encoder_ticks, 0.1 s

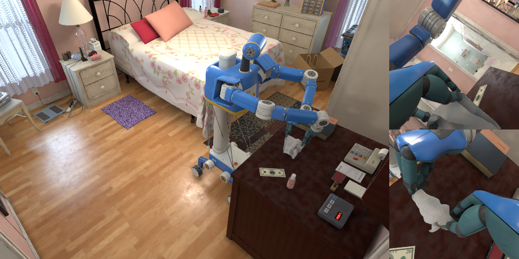R joints 94 32 -87 55 111 -88 -51, 628 -101 971, -10 -57 -82, -9 82 -56, 1, tips 16 40 123, 21 56 125, 5 55 124. L joints 74 50 -83 104 1 15 67, 516 -100 972, 17 -64 -75, 8 76 -64, 0, tips 13 -39 125, 17 -52 126, 6 -45 62. Torso joints 573. Base. Camera 1011 -1387 2121, -55 51 -66, 69 72 -2
3121,2413,1053,2676,3313,1042,1468,1,16,40,123,21,56,125,5,55,124,2895,2616,1100,3228,2061,2219,2815,0,13,-39,125,17,-52,126,6,-45,62,573,0,0,2048

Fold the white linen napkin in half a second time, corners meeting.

3121,2413,1053,2677,3313,1042,1468,0,16,51,119,20,47,121,4,53,123,2895,2616,1100,3228,2061,2219,2815,0,16,-59,118,20,-33,118,6,-45,63,573,0,0,2048
